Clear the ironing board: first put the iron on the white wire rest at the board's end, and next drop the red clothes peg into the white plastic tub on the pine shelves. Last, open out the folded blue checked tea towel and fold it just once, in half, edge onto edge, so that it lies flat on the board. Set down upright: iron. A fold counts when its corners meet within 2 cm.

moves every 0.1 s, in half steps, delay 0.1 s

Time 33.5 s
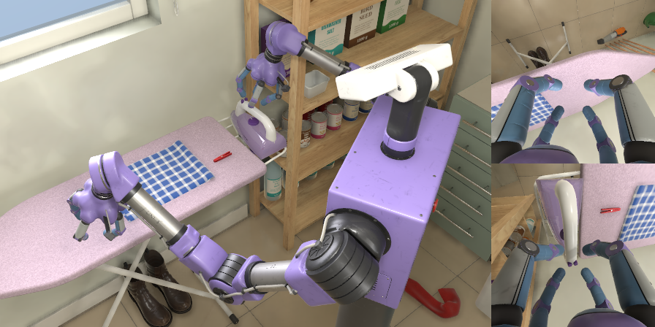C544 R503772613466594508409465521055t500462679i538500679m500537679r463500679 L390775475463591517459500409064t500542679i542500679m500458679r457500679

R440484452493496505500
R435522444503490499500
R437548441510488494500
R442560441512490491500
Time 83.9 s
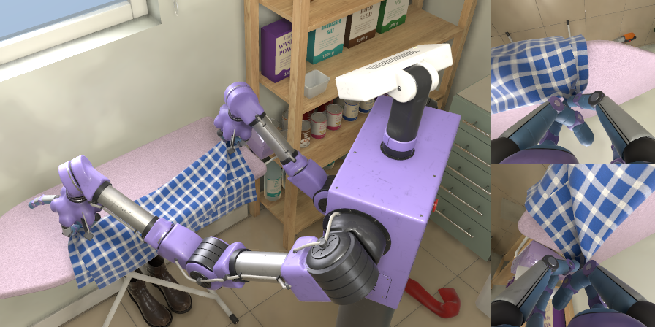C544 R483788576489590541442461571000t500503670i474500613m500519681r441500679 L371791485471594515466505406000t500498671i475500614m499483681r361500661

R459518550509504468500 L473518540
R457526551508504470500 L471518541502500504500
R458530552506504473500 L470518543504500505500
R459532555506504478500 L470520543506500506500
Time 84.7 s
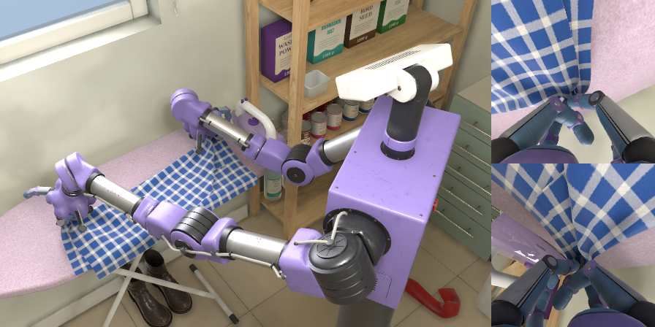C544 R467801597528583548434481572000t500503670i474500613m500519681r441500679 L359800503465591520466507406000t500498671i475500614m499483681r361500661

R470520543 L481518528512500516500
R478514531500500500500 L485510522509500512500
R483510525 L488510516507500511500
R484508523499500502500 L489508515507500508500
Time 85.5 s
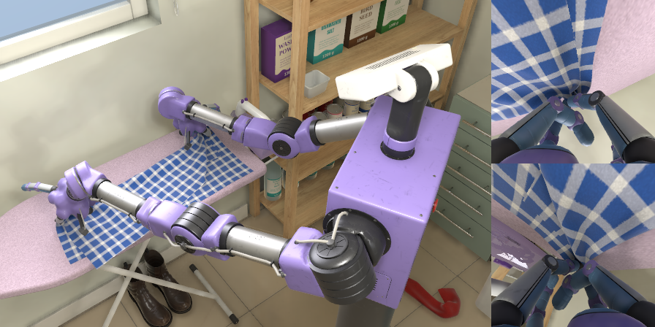C544 R458807609532583546434484574000t500503670i474500613m500519681r441500679 L353805511453583529464512407000t500498670i475500614m499483681r361500661

hold
R487500515503496506500 L496500507504500505500
R475502532507494511500 L492502514507500511500
R469502542507492516500 L490504517509500512500
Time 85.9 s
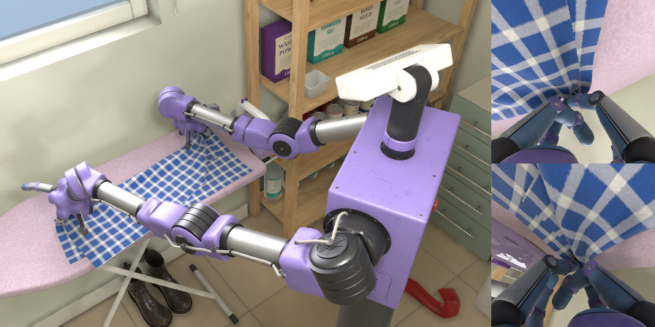C544 R457807610530583547434482573000t500503670i474500613m500519681r441500679 L353805512451582530464513408000t500498670i475500614m499483681r361500661

R468502544508490518500 L489502519509500512500
R472504540506490517500 L490502517507500511500
R477504533505492515500 L493504517506500510500
R481502526505494515500 L495502513507500508500
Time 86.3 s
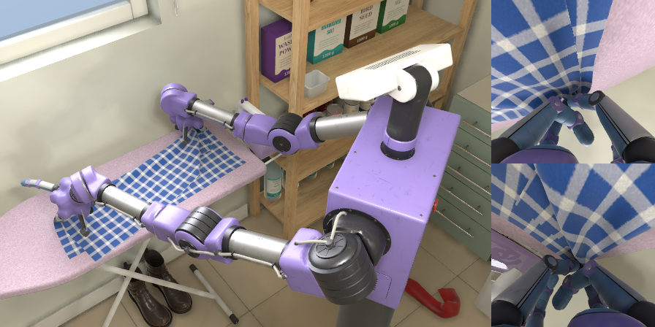C544 R450808619517583552432471568000t500504670i474500613m500519681r441500679 L351805516445576535463515408000t500498670i475500614m499483681r361500661

R486500520505496512500 L496502507
R493502512 L496500502
L497500501502500501500
L500500500
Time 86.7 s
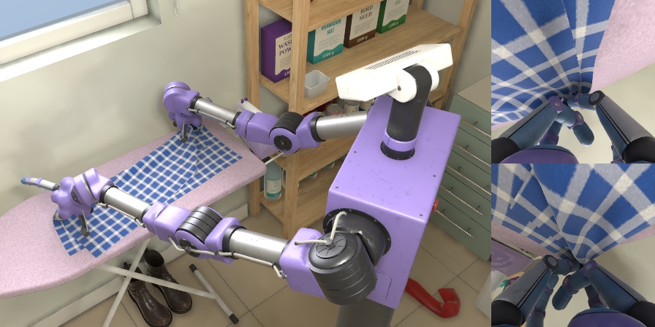C544 R447808624510583555433465565000t500504670i474500613m500519681r441500679 L350806518442572537462517409000t500498670i475500614m499483681r361500661

hold
hold
hold
Lt500512507m501504498
Lt500513504
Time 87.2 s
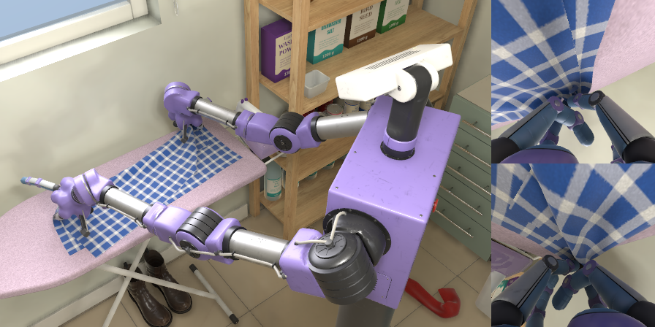C544 R447808624509583555433464565000t500504670i474500613m500519681r441500679 L350806518442572538462517409000t500498670i475500614m499483681r361500661

Lt500513503
Lt500513503
Lt500513502
Lt500513502m500501500
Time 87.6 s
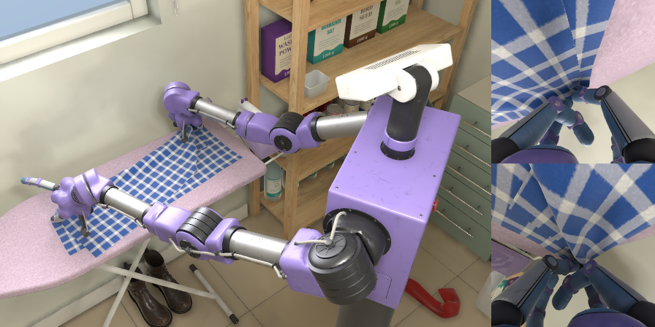C544 R447808624509583555433464565000t500504670i474500613m500519681r441500679 L350806518442572538462517409006t500512675i475500614m500487679r361500661

Lt500513501
Lt500513501
Lt500513500
Lt500513500
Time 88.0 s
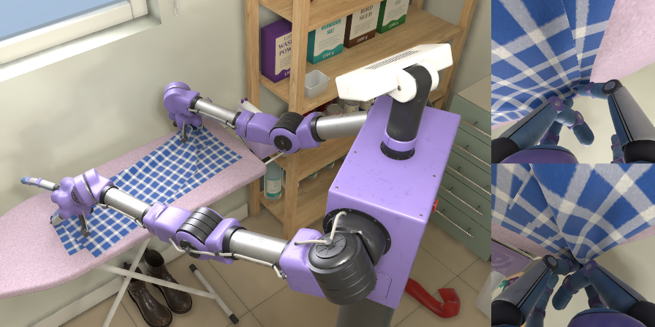C544 R447808624509583555433464565000t500504670i474500613m500519681r441500679 L350806518442572538462517409022t500529677i475500614m500488679r361500661

Lt500514500
Lt500515501
hold
Rt500487509m500507500r511500500 Lt500509502
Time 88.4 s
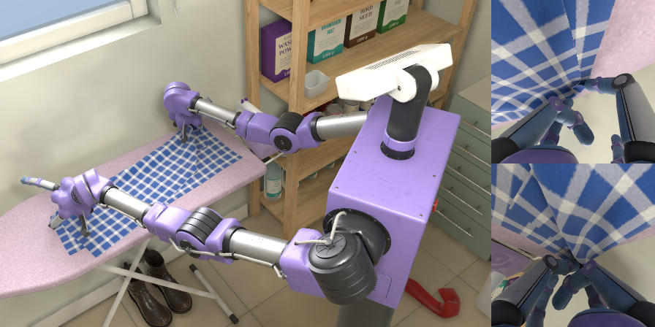C544 R447808624509583555433464565000t500504670i474500613m500519681r441500679 L350806518442572538462517409039t500546678i475500614m500488679r361500661

Rt500484509 Lt500504501
Rm500508500r511500500
Rm500507500 Lt500501500
Rm500507500
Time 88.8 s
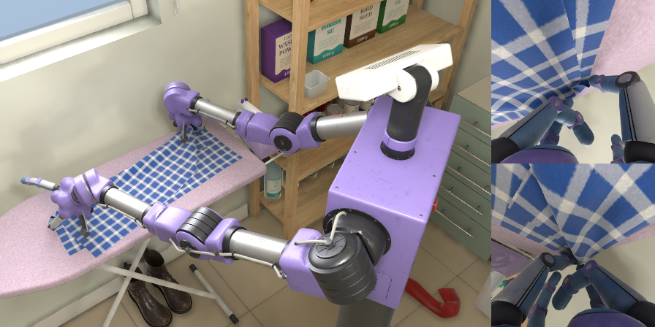C544 R447808624509583555433464565015t500490678i474500613m500524681r450500679 L350806518442572538462517409047t500554679i475500614m500488679r361500661

Rm500507500
Rm500507499
Rm500507499
Rm500507499
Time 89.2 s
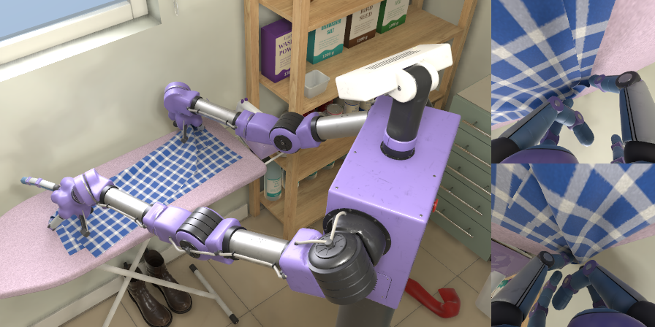C544 R447808624509583555433464565024t500488679i474500613m500532681r453500679 L350806518442572538462517409048t500555679i475500614m500488679r361500661

Rm500507499
Rm500507499
Rm500508499
Rm500509500
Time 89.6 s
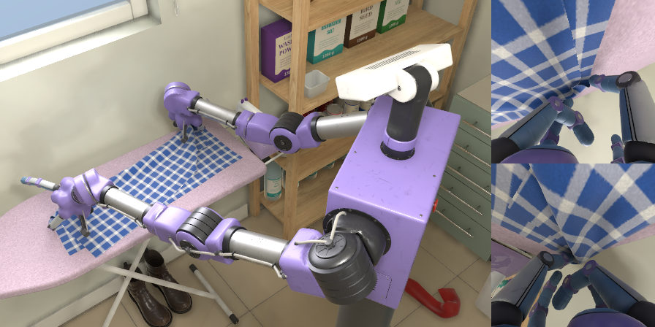C544 R447808624509583555433464565032t500488679i474500613m500539679r453500679 L350806518442572538462517409048t500555679i475500614m500488679r361500661

R500496500m500510500 L500498500
R501484498m500511500 L501486498
R502468497 L505470496
R504450493498500499500 L509456492498498499500
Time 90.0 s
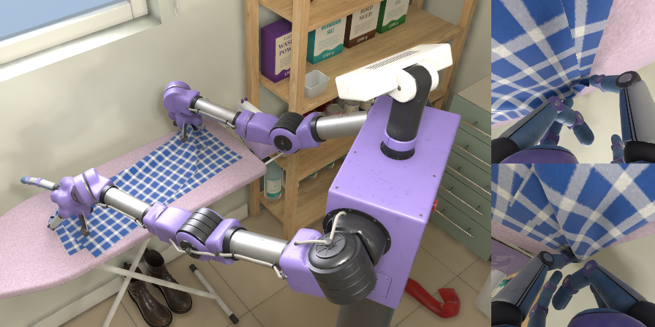C544 R447807624509583555433464565043t500488679i474500613m500550679r453500679 L350804518442572538462517409048t500555679i475500614m500488679r361500661

R505442487497500498500 L514450487498494496500
R509458477491498495500 L526464478495484493500
R510480467488498493500 L537486468491476488500
R510492462485500494500 L543500465490470485500
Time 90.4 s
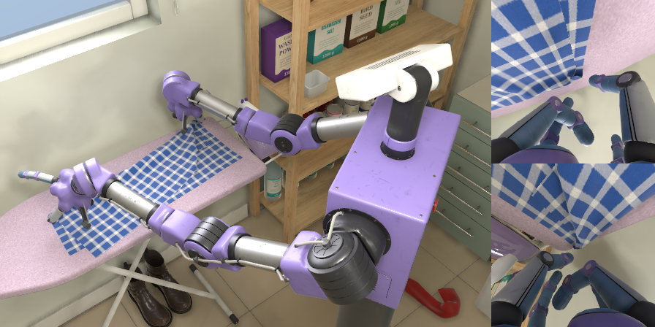C544 R448797620510584553432467565048t500488679i474500613m500555679r453500679 L353795514442574533468517407048t500555679i475500614m500488679r361500661

R510496459483500493500 L543504465491468483500
R511498460484500491500 L545506466491470483500
R511500460484500491500 L545506466488470484500
R510500459483500493500 L544506463488470484500
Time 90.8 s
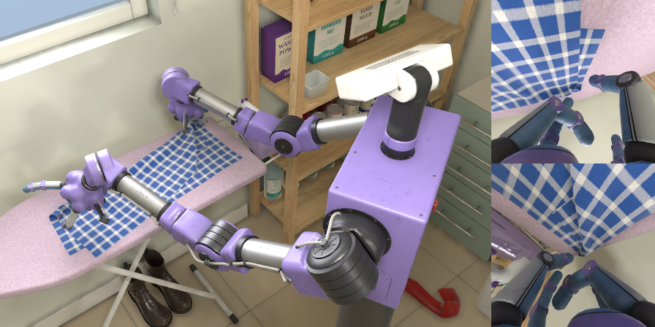C544 R451795612514589543430478568048t500488679i474500613m500555679r453500679 L363796506445582516491513401048t500555679i475500614m500488679r361500661

R509500461482500492500 L543504465488470484500
R510500462483500490500 L542506467489470482500
R509500464484498491500 L541506468488472484500
R508500470488498493500 L532504472491476488500
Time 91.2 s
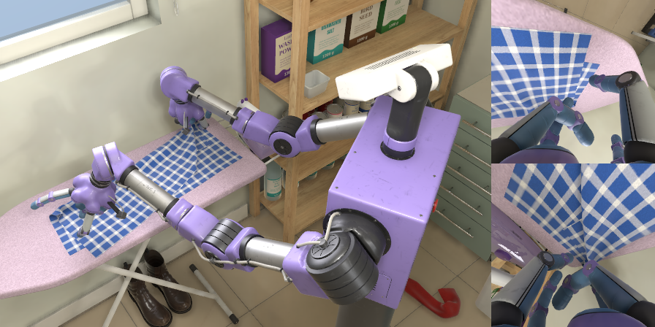C544 R453795603519593533428490569048t500488679i474500613m500555679r453500679 L373797498453589499514506401048t500555679i475500614m500488679r361500661

R505500480491500495500 L523504481494482490500
R503500490 L512502491
hold
hold
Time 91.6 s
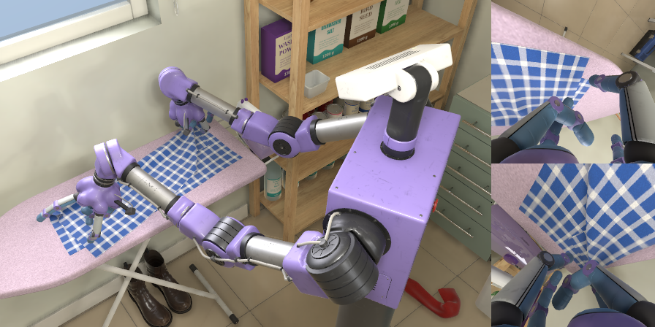C544 R455795598522594527427497569048t500488679i474500613m500555679r453500679 L378798493460591490527501404048t500555679i475500614m500488679r361500661

L500502500498500499500
hold
Rt500490499m500490500 L500500500
Rm500493502
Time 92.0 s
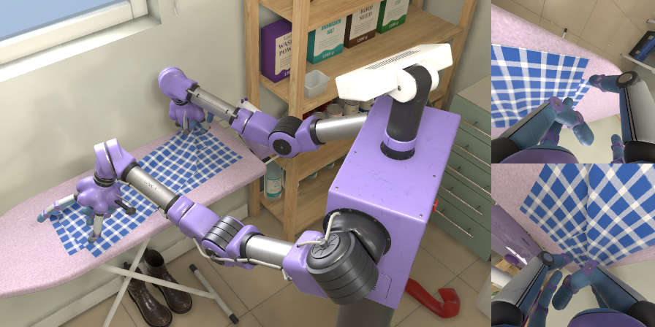C544 R455795598522594527428497569048t500488679i474500613m500555679r453500679 L378798493460591489527500404048t500555679i475500614m500488679r361500661

Rt500490499m500493502
Rt500490498m500493502
Rt500489498m500493501
Rt500487500m500493502
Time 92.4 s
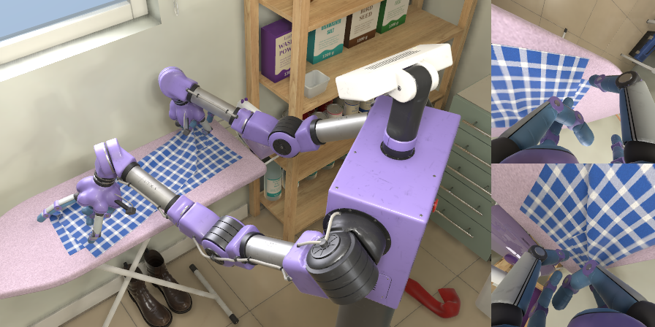C544 R455795598522594527428497569051t500476677i474500613m500547681r453500679 L378798493461591489527500404048t500555679i475500614m500488679r361500661

Rt500483502m500493501
Rt500481503m500493501
Rt500482502m500493501
Rm500493501
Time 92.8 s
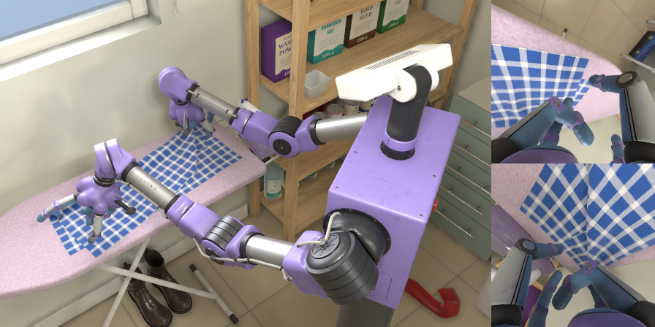C544 R455795598522594527428497569062t500457678i474500613m500539682r453500679 L378798493461591489527500404048t500555679i475500614m500488679r361500661

Rm500493500
Rm500492500
Rm500492500
R498502503499502502500m500491499 L500502500
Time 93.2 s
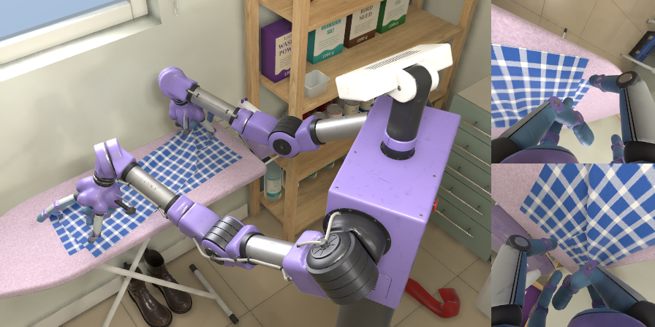C544 R455795598522594527428497569066t500446679i474500613m500531683r453500679 L378798493461591489527500404048t500555679i475500614m500488679r361500661

R492510518495510504500m500489498 L500510500
R486520536492518509500m500488496 L503522499
R485530547490522513500m500489496 L503532499
R484538548490524513500 L503538499
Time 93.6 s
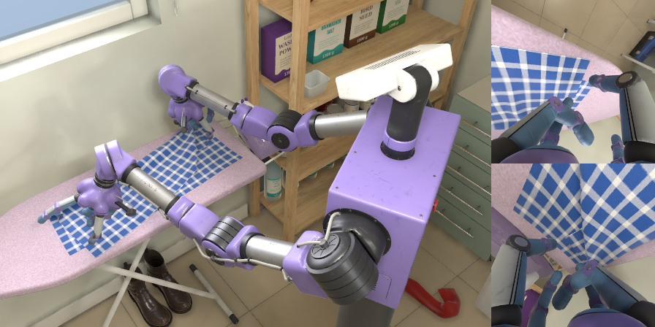C544 R453798602521595523433497574054t500445679i474500613m500520682r453500679 L379800493461591489527500404048t500555679i475500614m500488679r361500661

R489538535492518509500 L501536498
R495536516 L500532500
R498532503 L500524500
R497526501 L500520500
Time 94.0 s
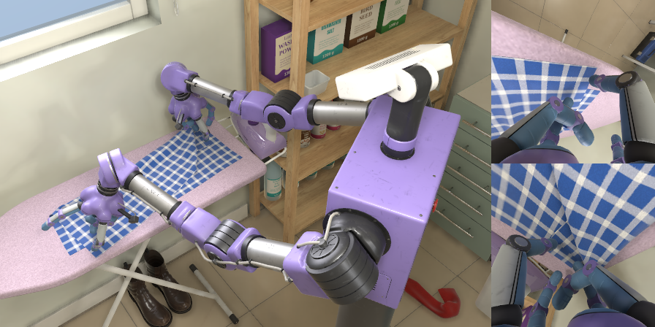C544 R451806608518597515443498582047t500446679i474500613m500513679r453500679 L379808493461591489527500404048t500555679i475500614m500488679r361500661

R497516501 L500512500
hold
hold
hold
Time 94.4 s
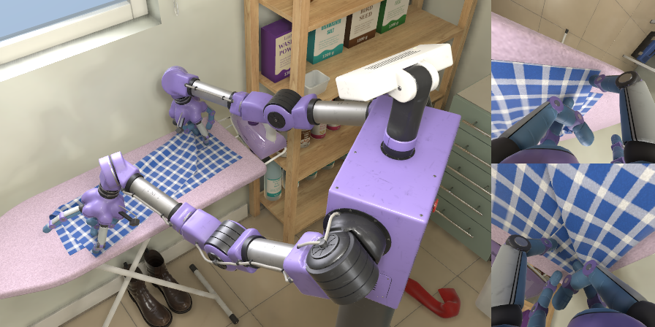C544 R451809608517597515443497582047t500445679i474500613m500512679r453500679 L379810493460591489527500404047t500555679i475500614m500488679r361500661

R498504503498500499500 L501504498503500499500
R501506503495500497500 L501502498504498500500
R502504501495500497500
L501504498
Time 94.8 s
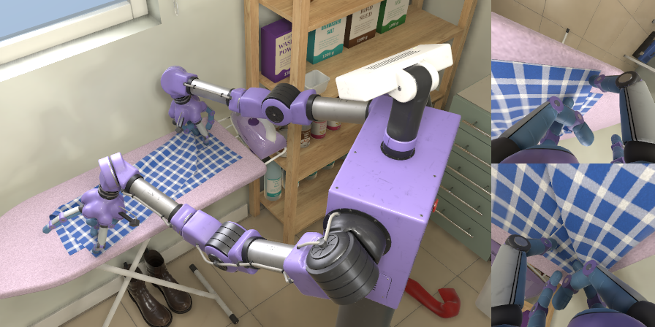C544 R450810609518597513443500582047t500445679i474500613m500512679r453500679 L379810493460591490527502404047t500554679i475500614m500488679r361500661

hold
Lt500501500
Lt500502500
R500502500498502503500
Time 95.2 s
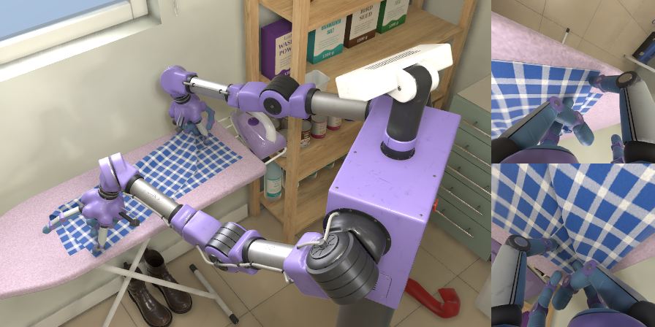C544 R451810609519597512443501582047t500445679i474500613m500512678r453500679 L379810493460591490527502404047t500554679i475500614m500488679r361500661

R502502501495502509500
R503502502494500510500 Lt500502501
R503502502493498508500
hold
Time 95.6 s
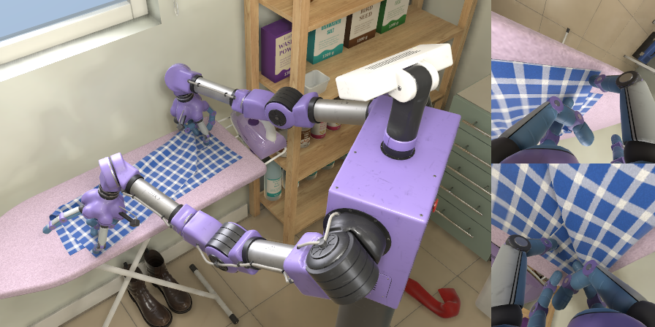C544 R451810609513599509443500582046t500446679i474500613m500512678r453500679 L379810493460591491527502404047t500555679i475500614m500488679r361500661

hold
Rt500502500
Rt500508505 Lt500502501
Rt500511503
Rt500513502
